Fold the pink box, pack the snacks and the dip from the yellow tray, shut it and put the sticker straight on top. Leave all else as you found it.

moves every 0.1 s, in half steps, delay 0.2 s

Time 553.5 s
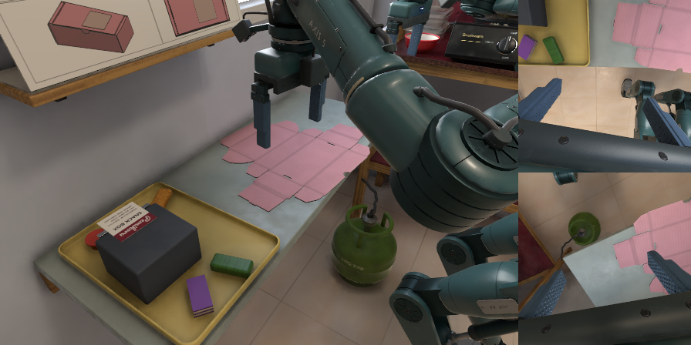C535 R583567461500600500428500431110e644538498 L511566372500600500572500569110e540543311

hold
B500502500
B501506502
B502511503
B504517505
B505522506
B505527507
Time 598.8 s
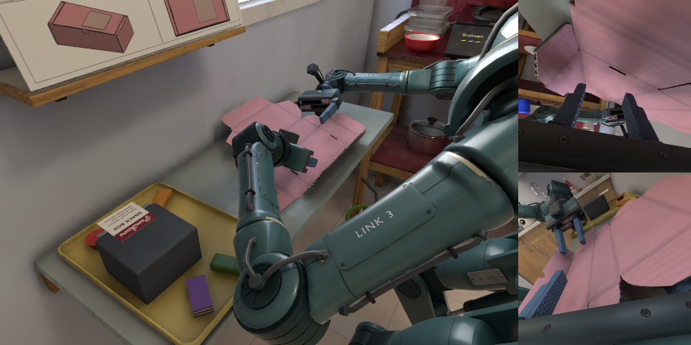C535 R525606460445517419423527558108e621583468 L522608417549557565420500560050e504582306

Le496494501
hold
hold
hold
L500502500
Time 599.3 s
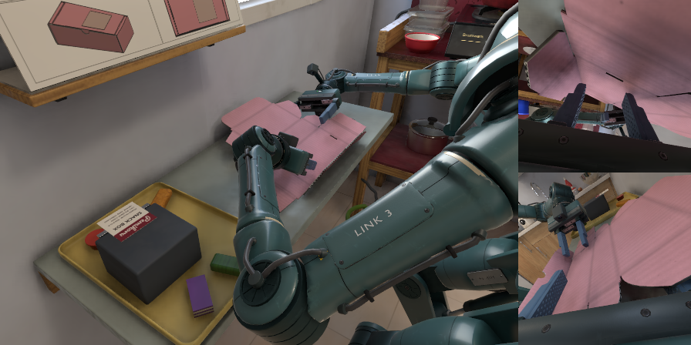C535 R525606460445517419423527558108e621583468 L522610418549557566420500560050e503582307

L500504500
L500508500
L500510500
L502512501
L502512501
L500514500
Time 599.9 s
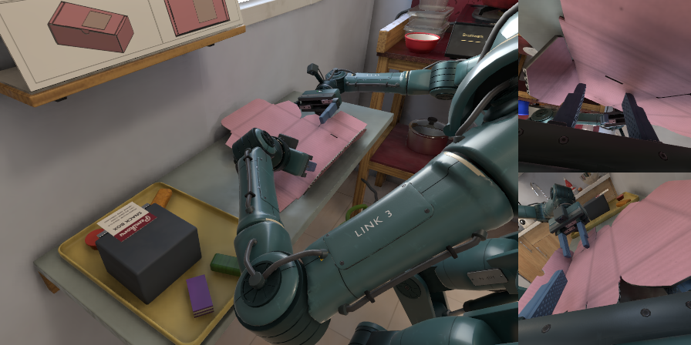C535 R525606460445517419423527558108e621583468 L522611418549557566420500560050e504582307

L501514498
R500500500 L501516498
L501518498
L500520500
L500522500
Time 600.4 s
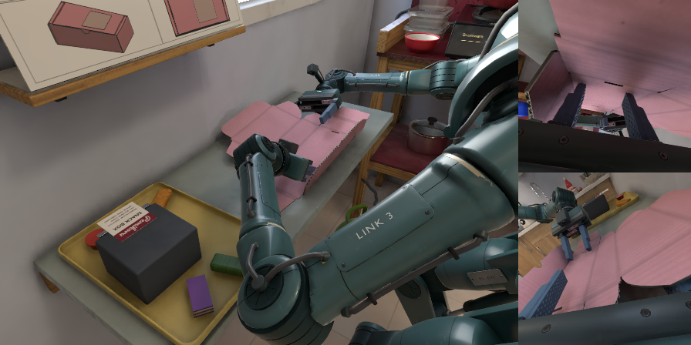C535 R526606460445517419423527558108e621583468 L522614418549557566420499560050e504583307

L501522498
L501524498
L501524498
L501526496
hold
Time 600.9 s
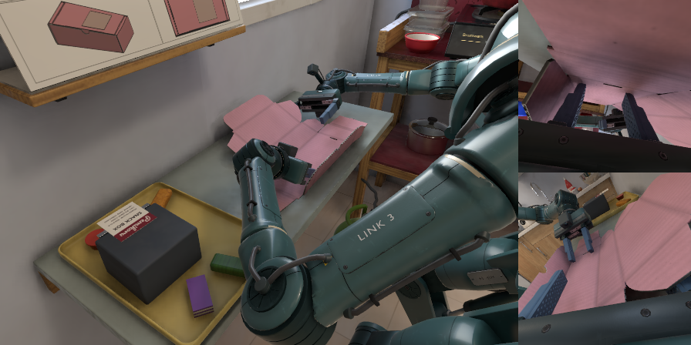C535 R526606460445517419423527558108e621583468 L522615418549556567420500560050e505584307

hold
hold
hold
hold
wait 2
L501530496
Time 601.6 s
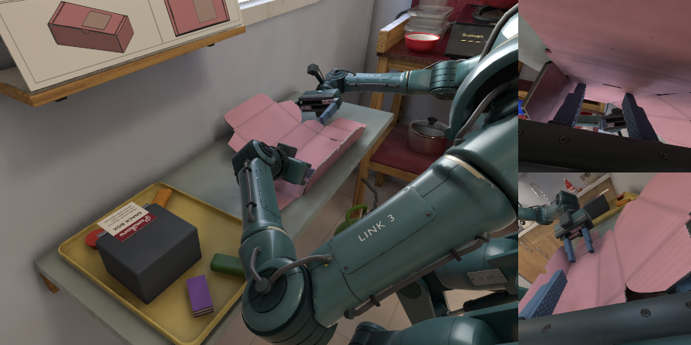C535 R526606460444517419423527558108e621583468 L521616418550555567420500560050e505584307

L501532496
L501532496
hold
hold
R501500498
R503500497
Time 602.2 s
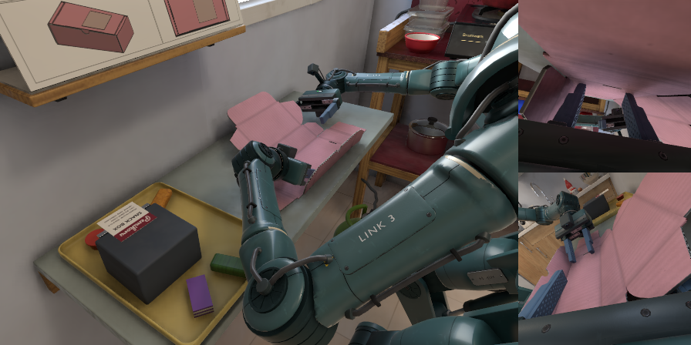C535 R526606460444517419423527558108e621583468 L522616419550555567420500560050e506585307

R508500494
R511502493
R514500490
R514500488502500501500
R514502488
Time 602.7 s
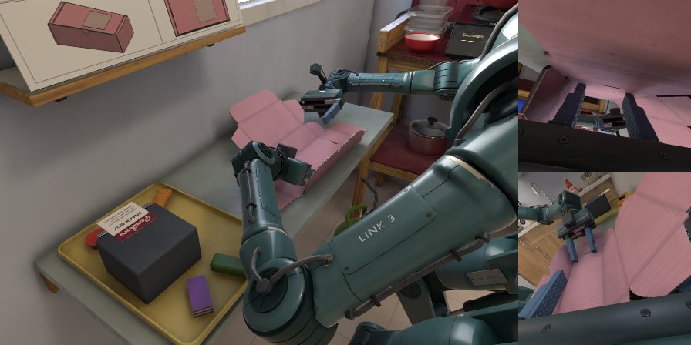C535 R528605459444517419423526558108e623583469 L522616419550554567420500560050e506585307

R514502488e524500505
R513502485499500502500
R515504484
R516504482501498502500
R516504482
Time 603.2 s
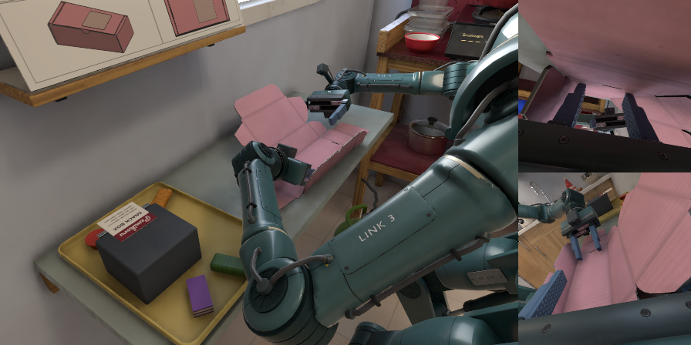C535 R531605457443517420424525560109e630584470 L522616419550554567420500560050e506585307

R514504481502496501500
R514504481
R514506481500496500500
R512506483
R509506484500496500500
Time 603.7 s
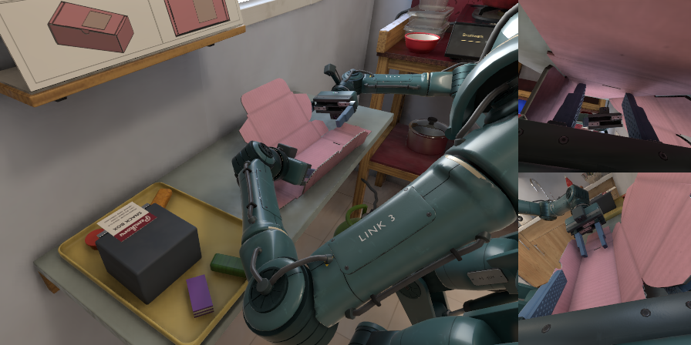C535 R535604454442518420423522560109e636585470 L522616419550555567420500560050e506585307

R507504485
hold
hold
hold
hold
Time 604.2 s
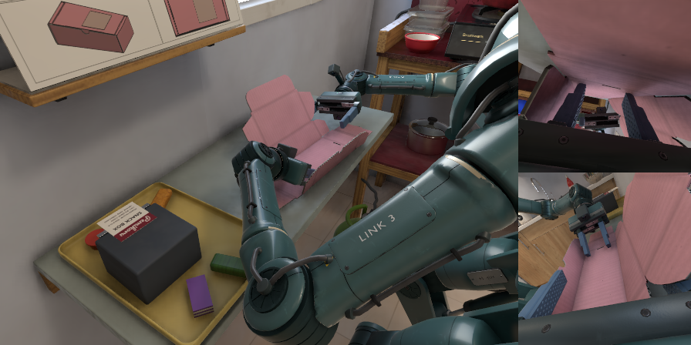C535 R537604453442517421423521561109e639586470 L522616419550555567420500560050e506585307

hold
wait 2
L500534494493500504500
L500534494491500501500
hold
hold
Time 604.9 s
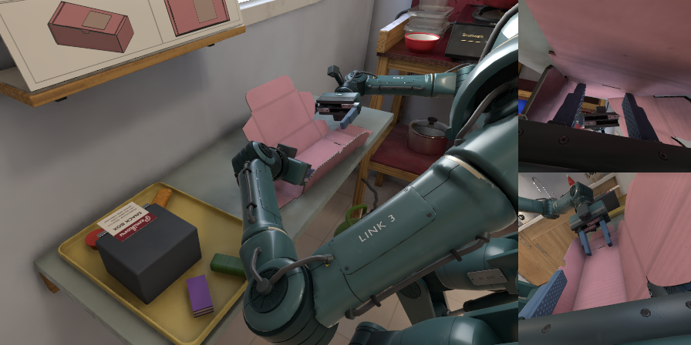C535 R537604452443517420423522560108e638586469 L522616419550555567420500560050e506585307

hold
R501502496
R506502495500500500500
R508502494500502500500
R511502493502502501500
R513502491502504501500
R516502490500504500500
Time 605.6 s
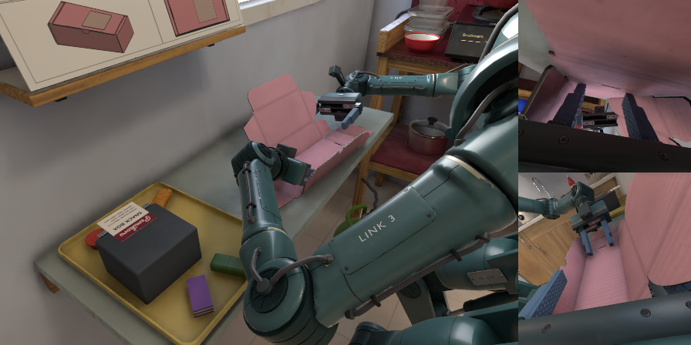C535 R538604451443517420423521560108e640586469 L522616419550554567420500560050e506585307

R516500490500504500500
R517500491500504500500
R518500489
R516502488502502501500
R515500486501500502500
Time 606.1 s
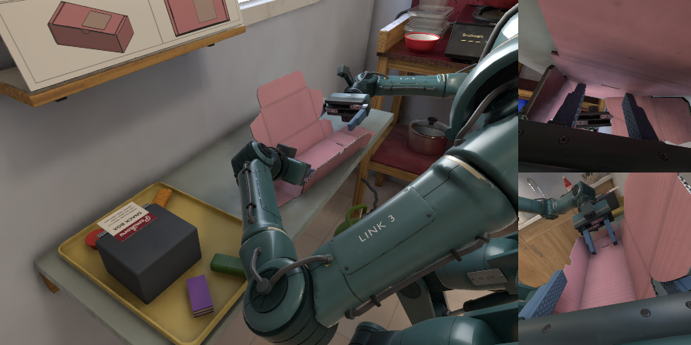C535 R541603449439518423425520564108e647586469 L522616419550554567420500560050e506585307

R517502486501500502500
R516502488
R514504490502498501500
R511502493
R506502494
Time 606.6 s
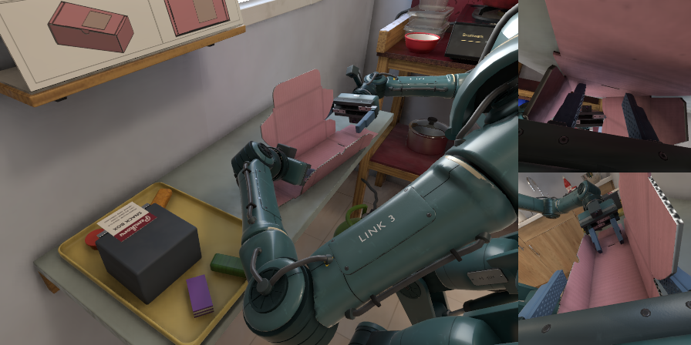C535 R545603445437517424426517565108e653586469 L522616419550554567420500560050e506585307

R504502495500500500500
hold
hold
hold
hold
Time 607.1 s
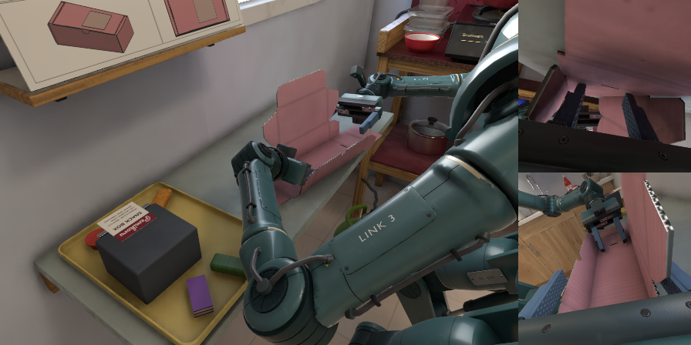C535 R547603444437518424426516565108e655585468 L522616419550554567420500560050e506585307

hold
R500504500
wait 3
R510502486503506503500
R520502475506514506500
R526498470508516507500
R523496473506516506500
R516498482
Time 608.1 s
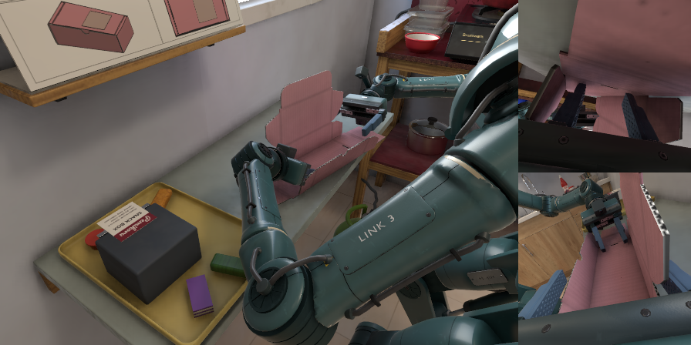C535 R549602442433518428429512570108e660585467 L522616419550554567420500560050e506585307

R507500492501502502500
hold
hold
hold
R500504500500500500500
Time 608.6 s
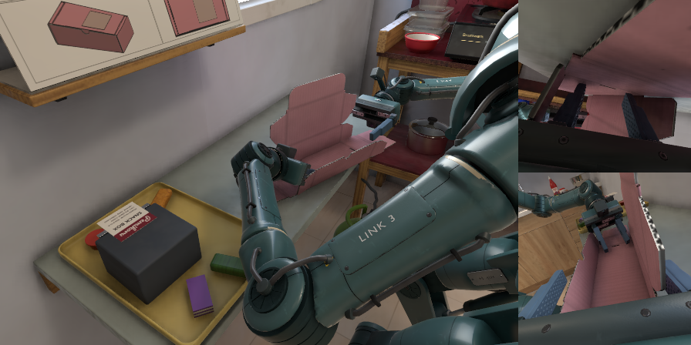C535 R552601438427518434434507575108e667583466 L521616418550555567420500560050e506585307

R500502500502502501500
R502500499505506504500
R502498499508508507500
R502496499510508507500
R502496499512508510500
R504496499512508510500
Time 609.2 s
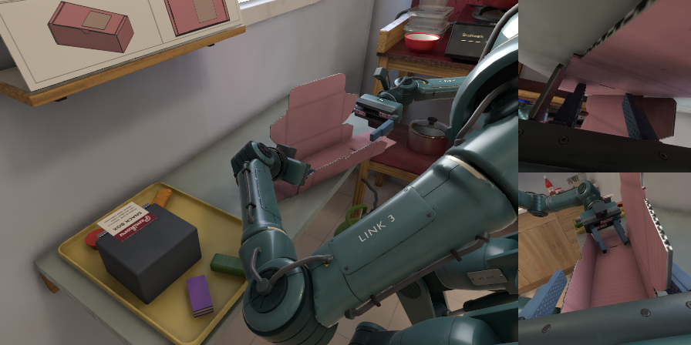C535 R553601438424518438437502578108e669583465 L521616419550555567420500560050e506585307

R505496497514506510500
R503496497514502510500
R503496497515500511500
R504496495514500508500
R506496494510500507500
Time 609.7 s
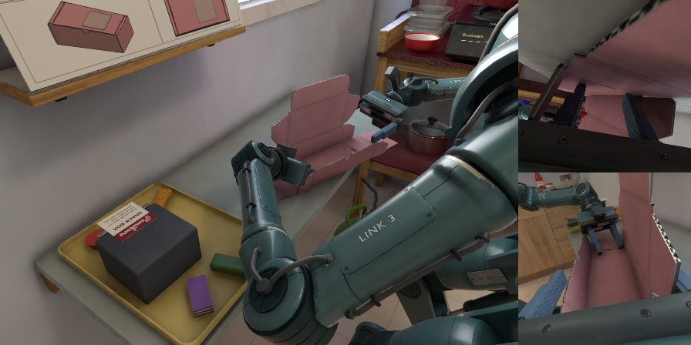C535 R554599438419518445442488581108e674582464 L521616419550555567420500560050e506585307

R507496492
R507496490
R504498493
R502500494
hold
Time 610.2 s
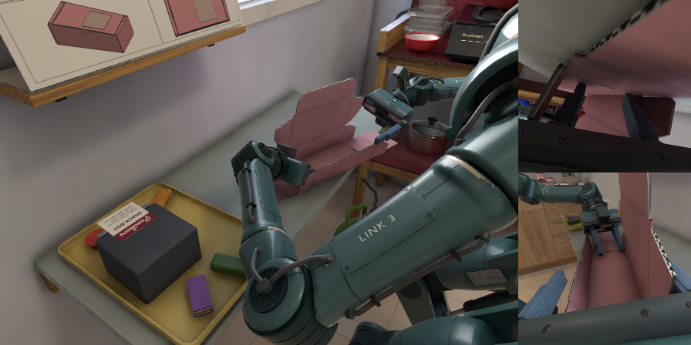C535 R556598435418517446443479580108e676581463 L521616419550555567420500560050e506585307

hold
hold
R498506499
R498510499
R498514501
R499516504
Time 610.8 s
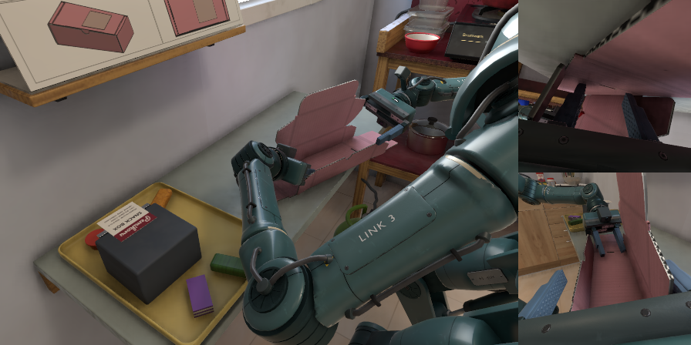C535 R556598435418517446443478580108e677581463 L521616419550555567420500560050e506585307

R499518502
R497522503
R496518507495500496500
R494516513492502493500
R493512517488502490500
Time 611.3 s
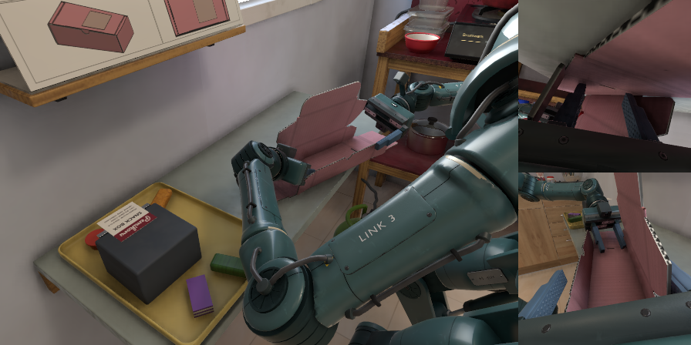C535 R556601435418517446443478580108e676583461 L521616419550555567420500560050e506585307

R492508519486502490500
R492508519488500490500
R492508519488500490500
R492506519490500493500
R493504517492502493500
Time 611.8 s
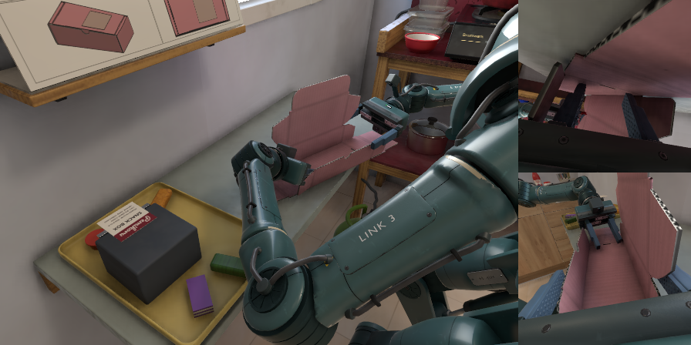C535 R555604438418517446444489582108e674584462 L521616419550555567420501560050e505585307

R493504515495502494500
R495504511497500497500
hold
R499502504
hold
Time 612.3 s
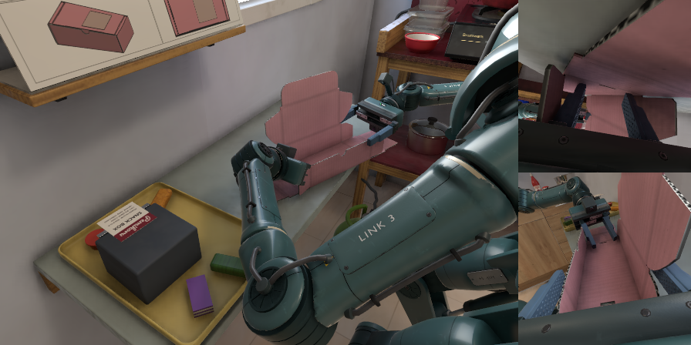C535 R553605442419518444443498582109e672584463 L521616419550555567420500560050e505585307

hold
L504528495
L503522497
L503510497
L503496497493502502495
L498484493495508503500
L488474490497516503490
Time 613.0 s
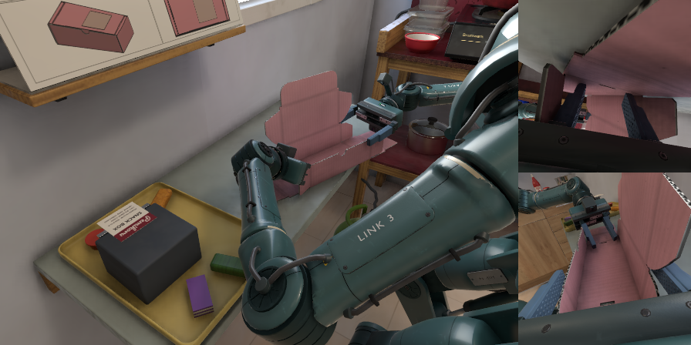C535 R553605442419518444443499582109e672584463 L521616418550556566420501560050e505584307

L479474487496522505500
L477476487496526505497
L476476482497524503500
L475476478497518503500
L474478475497514503500
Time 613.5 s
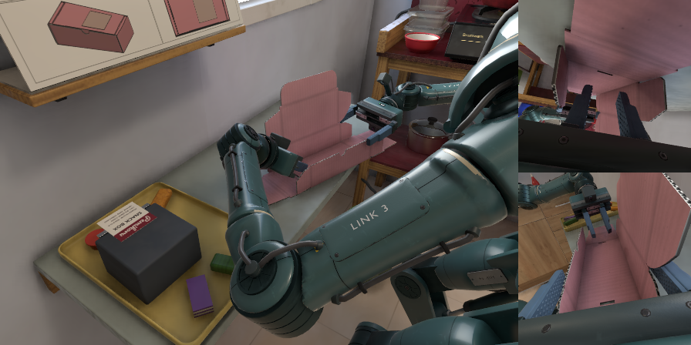C535 R553605442419518444443499582108e672584463 L518610416557560556430500571033e502581311

L472480475497510503497
L473480473499510504507
L473480471497508503500
L476480470497506503500
L480480469497504503500
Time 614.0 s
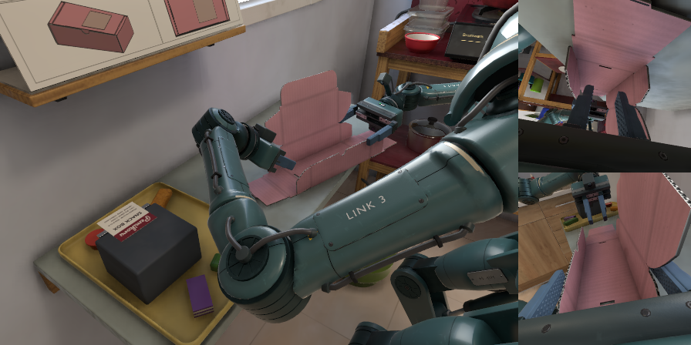C535 R553605442419518444443499582108e672584463 L511604409562563547440500580030e499576311

L481482465499502504500
L483482466499502504500
L485486468
L487486473498500501500
L489490480
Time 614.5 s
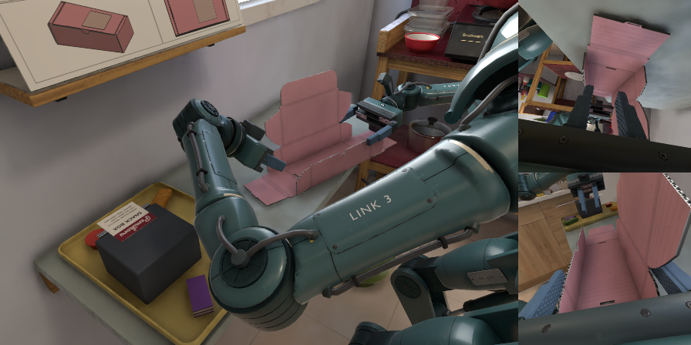C535 R553605442419518444443499582108e672584463 L506599401562566543442500582030e498572306

L492494485
L496498493
hold
hold
R501502498500500500495
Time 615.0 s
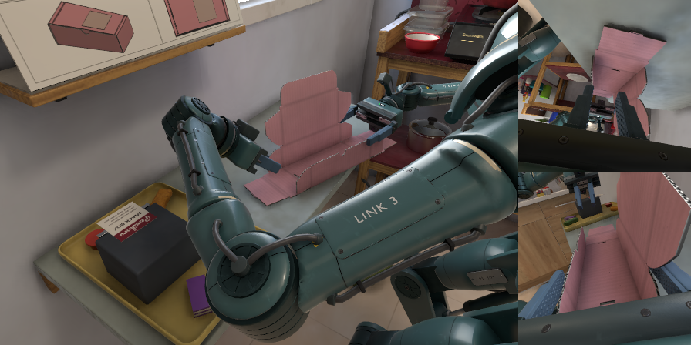C535 R553605442419518444443499582108e672584463 L503597396561567543442500582030e498569302

R501500498500500500490
R504500495500498500490
R506500495500498500490
R506504495500500500490
R503506497500500500490
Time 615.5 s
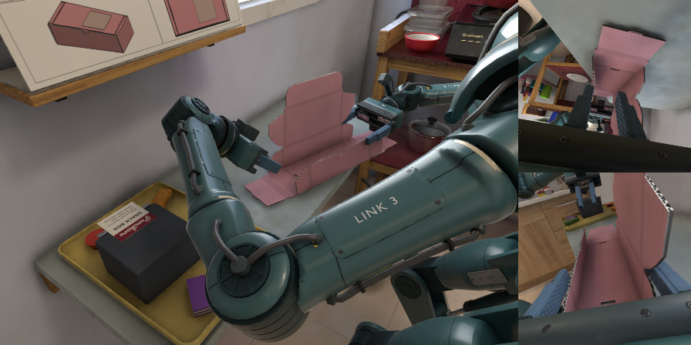C535 R554605441419518444443499582092e672584463 L503597396561567543442500582030e498569302

R504508495500500500490
R504508495500500500471
R502508494
R501506496
hold
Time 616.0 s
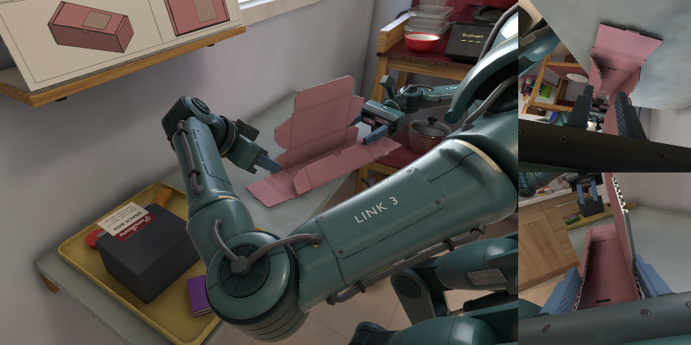C535 R555606440419517444443499582065e673584462 L503597396561567543442500582030e498569302

hold
hold
hold
hold
R498502501501500498504
R496504505501500498515e494494506
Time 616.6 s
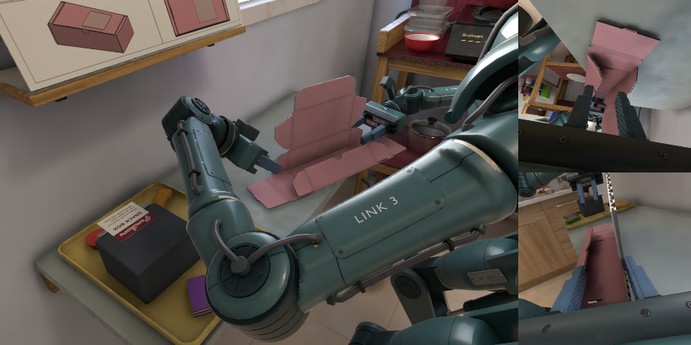C535 R555607440419517444443499582052e673585462 L503597396561567543442500582030e498570302

R493504510
R490500514502500501517
R488500517
R490500520500500500517
R490500520
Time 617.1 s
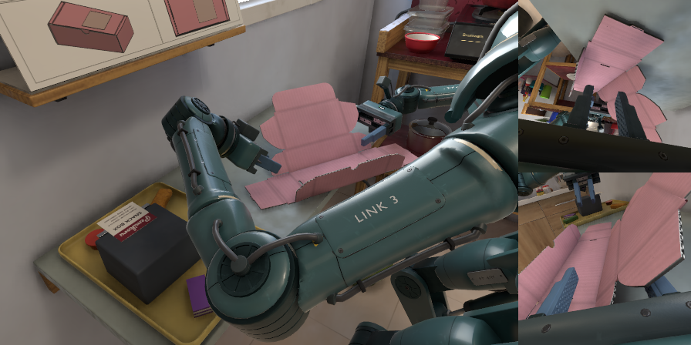C535 R553607442419518444443499582075e672584463 L503597396561567543442500582030e498569302

R488500519500500500515
R487502521
R487500521500500500509
R488500519
R487500521
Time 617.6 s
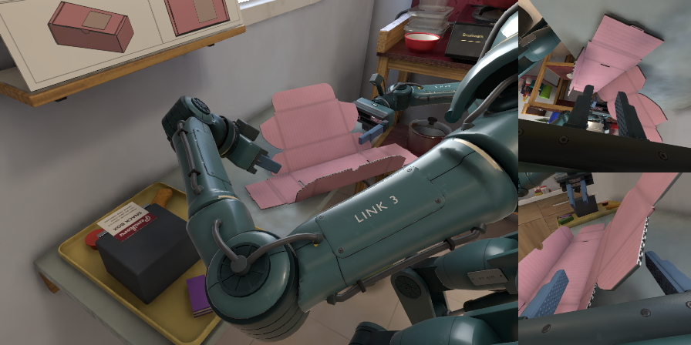C535 R550608448419518444443499582108e668585464 L503597396561567543442500582030e498569302

R487502521
R488500519
R488500517
R489500515
R492496514
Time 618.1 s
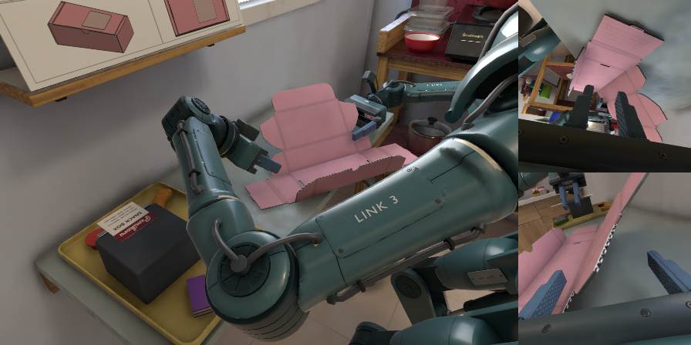C535 R547607453419518444443499582110e664586465 L503597396561567543442500582030e498569302

R495490511
R497484503
R501480498
R501480496
R501482498
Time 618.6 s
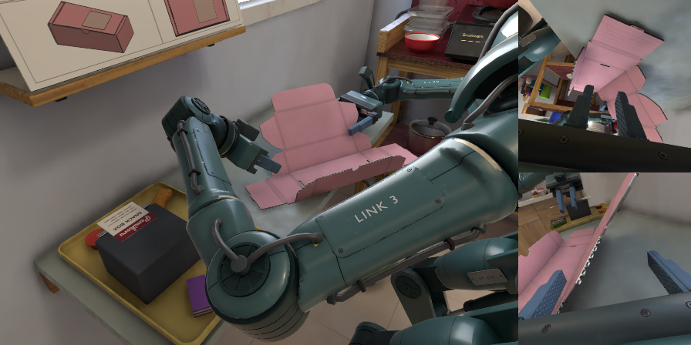C535 R545605455419518444443499582110e662586466 L503597396561567543442500582030e498569302

R501486498
R501490498
hold
hold
hold
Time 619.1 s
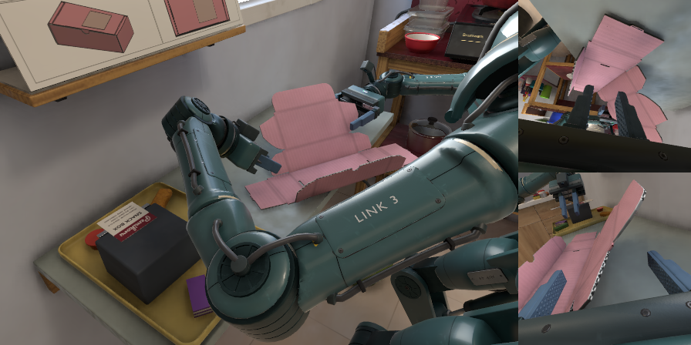C535 R545601455419518444443499582110e663584467 L503597396561567543442500582030e498569302

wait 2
L504502495502502499500
L505504491507504498500
L508508486512508495500
L512510481516512495503
L518512474519514491500
L521512471522514490495
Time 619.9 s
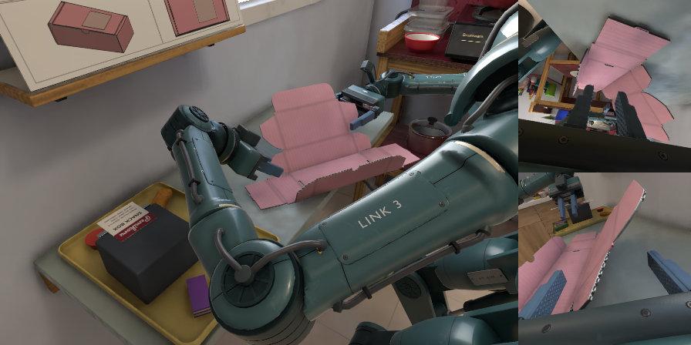C535 R545601455419518444443499582110e663584467 L504597394564563544445497584030e499570300

L519514470522514490500
L519514472520516489500
L520516483515512492500
L525518495512508495500
L527516506
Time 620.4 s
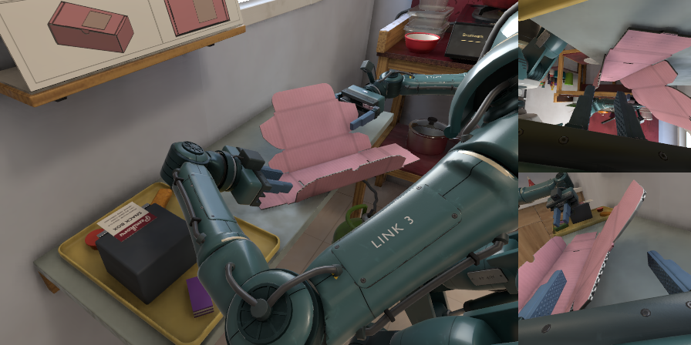C535 R545601455419518444443499582110e663584467 L509601387574549545456485588028e503573294

L529516515502502499500
L530518519500502500503
L530520519e499508510
L528518519
L528518519500498500493
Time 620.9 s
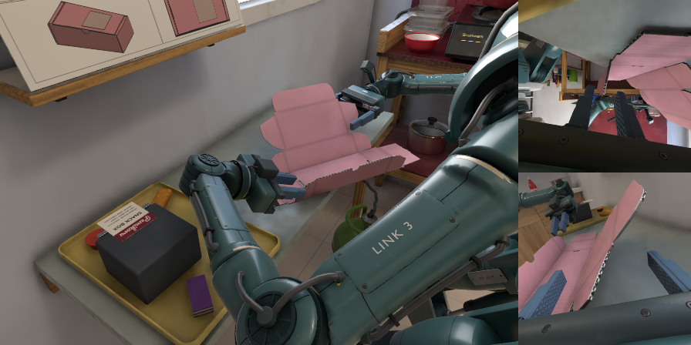C535 R545601455419518444443499582110e663584467 L516605388577545545459481589028e505577295

L528518519
L528518517500500500495
L528516517
L526516518
L524516516
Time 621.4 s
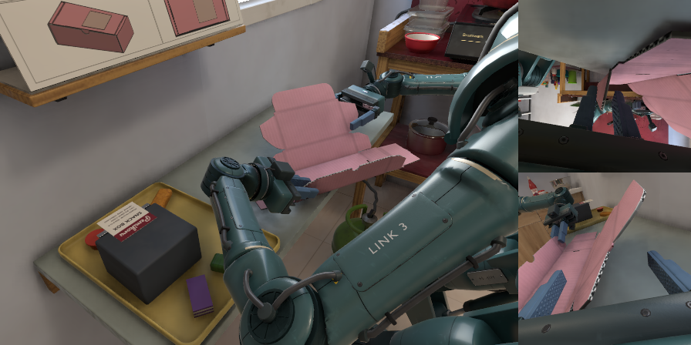C535 R545601455419518444443499582110e663584467 L525611394577545545459481589022e506580297

L521514513
L516510509
L510506509500500500503
L505504506
L501500502500500500495
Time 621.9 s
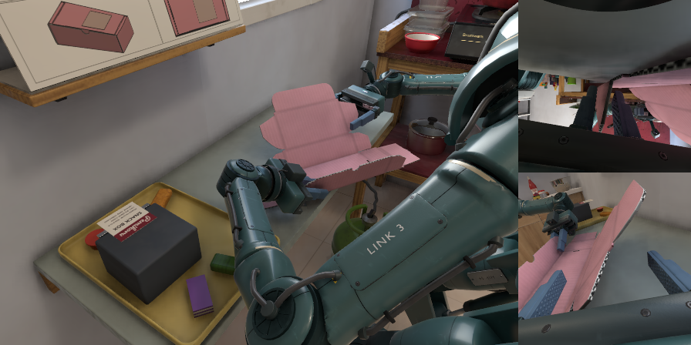C535 R545601455419518444443499582110e663584467 L530614398577545545459481589022e507583300

hold
hold
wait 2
L500500500500500500480
hold
hold
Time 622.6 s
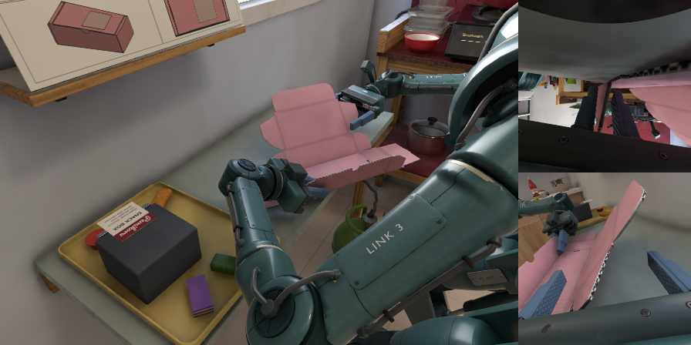C535 R545601455419518444443499582110e663584467 L531614398577545545459481589020e507584300

hold
hold
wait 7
R498500501500498500500 L500502500500498500500
R493500502498496499500 L499502502500494500500
R487500500498496499500 L498500506498492499500
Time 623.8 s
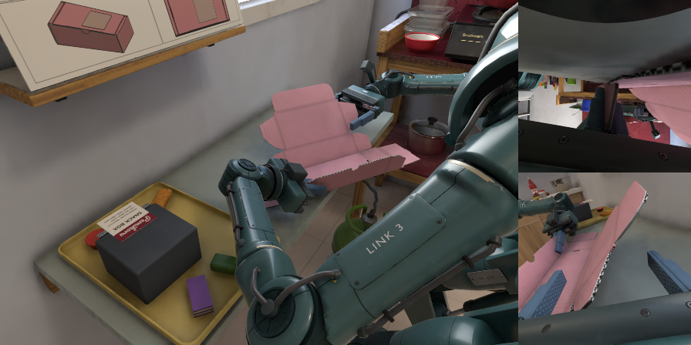C535 R545601455419518444443499582110e663584467 L531614398577545545459481589003e507584300

R483500501498494499500 L497500510498490499500
R480502502497494497500 L497500511500488500500
R480500504497492497500 L497498511502486501500
R480500502497492497500 L497498511500484500500
R480502504497492497500 L496498513500484500500
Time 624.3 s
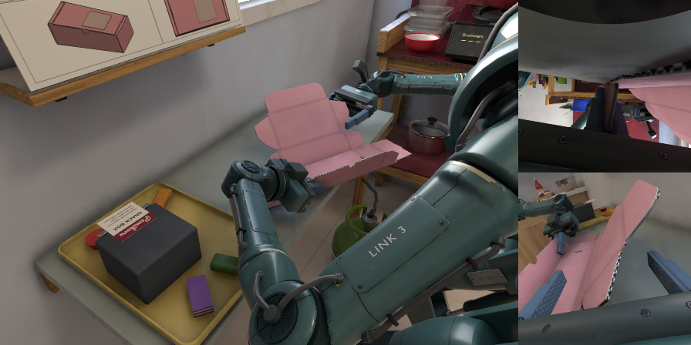C535 R542601455422518440439501579110e657585468 L530614400574545550452482586003e507584299

R480502504497492497500 L496500513500484500500
R480500502497492497500 L498500514500486500500
R480500502497490497500 L498500514500486500500
R480502502497490497500 L497500516500486500500
R482502505497492497500 L497502516500484500500
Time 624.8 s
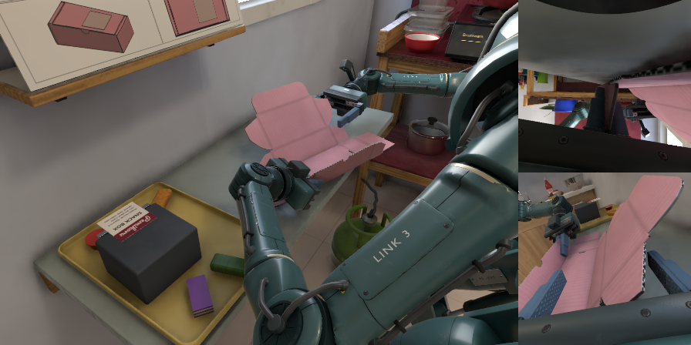C535 R536602456428518433432506573110e648586469 L529614404565545561440482578003e509584296

R484502504497492497500 L499502516500484500500
R484502505497492497500 L499502516500484500500
R484502505497492497500 L497502516500486500500
R486500504497492497500 L497502516500486500500
R490500505497492497500 L498504514500488500500
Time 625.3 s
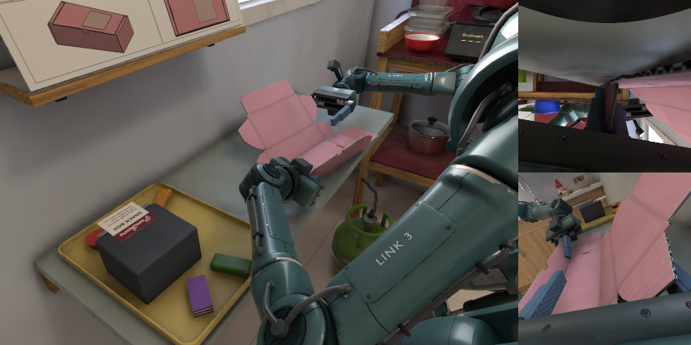C535 R531602457435517426427510567110e638586469 L529614408556545570429481568003e509584295

R493500504499494498500 L499504510500492500500
R495502503 L498504506500494500500
hold
hold
hold
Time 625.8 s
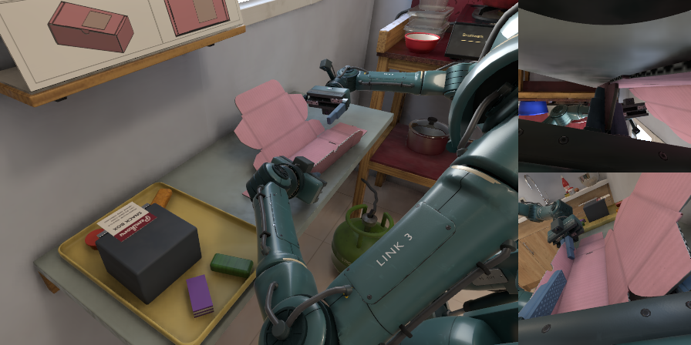C535 R529602458439517423424513563110e631585469 L528614410550545574424481562003e510585295

R501500498
R504498495
R511498491
R516498488501500502500
R517496484503500505500
R520494483505500506500
R520494483
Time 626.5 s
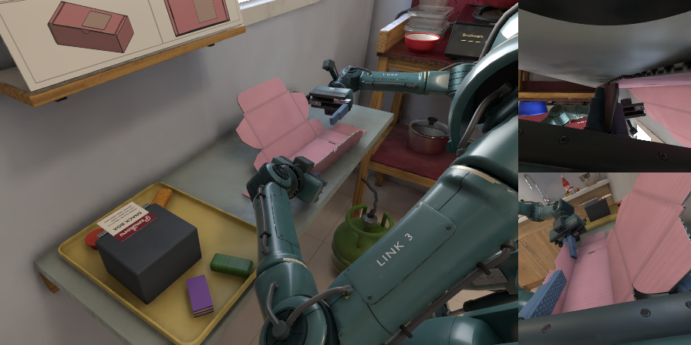C535 R531602456439517423424512563110e635585470 L528614410550545574424481562003e510585295

R520496483505498504500
R518496482505498506500
R520496483505500506500
R520498483505500506500
R520500483505500506500
